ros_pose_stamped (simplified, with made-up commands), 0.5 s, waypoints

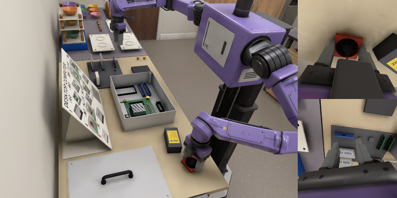R 460 -479 171, 0 0 -100, -31 95 0, 40. L 326 324 15, 0 0 -100, 26 -96 0, 59. Base. Camera 702 753 740, -28 -73 -62, -95 30 8
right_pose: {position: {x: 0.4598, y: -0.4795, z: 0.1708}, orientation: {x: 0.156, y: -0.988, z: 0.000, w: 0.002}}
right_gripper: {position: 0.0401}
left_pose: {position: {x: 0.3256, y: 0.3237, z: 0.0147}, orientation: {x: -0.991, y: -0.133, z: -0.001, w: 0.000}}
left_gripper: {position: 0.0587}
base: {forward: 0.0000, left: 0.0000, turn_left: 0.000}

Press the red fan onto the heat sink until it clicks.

left_pose: {position: {x: 0.3253, y: 0.3233, z: 0.0567}, orientation: {x: -0.991, y: -0.133, z: -0.001, w: 0.000}}
left_gripper: {position: 0.0487}
